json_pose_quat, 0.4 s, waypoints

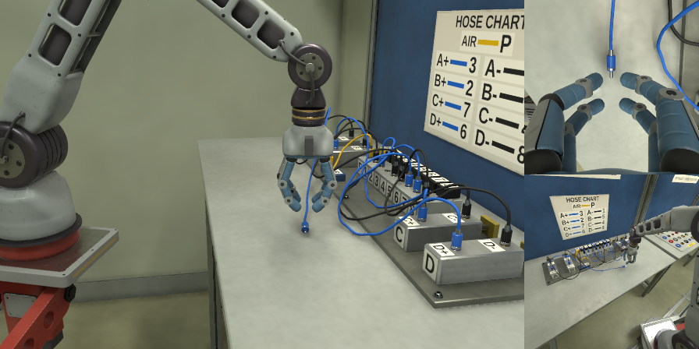R 363 -545 74, 0 -1 -100, 14 -99 1, 20, tips 19 -18 146, 18 18 147, -18 17 147, -18 -18 146. Base. Camera -469 -620 402, 93 18 -32, 19 -98 0
{"arm": {"position": [0.363, -0.545, 0.074], "rotation": [0.004, 0.998, 0.069, 0.000], "gripper": 0.020, "thumb": [0.019, -0.018, 0.146], "index": [0.018, 0.018, 0.147], "middle": [-0.018, 0.017, 0.147], "ring": [-0.018, -0.018, 0.146]}, "base": [0.000, 0.000, 0.000]}

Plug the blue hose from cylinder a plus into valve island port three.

{"arm": {"position": [0.405, -0.540, 0.037], "rotation": [0.003, 0.998, 0.061, 0.007], "index": [0.018, 0.019, 0.147]}}
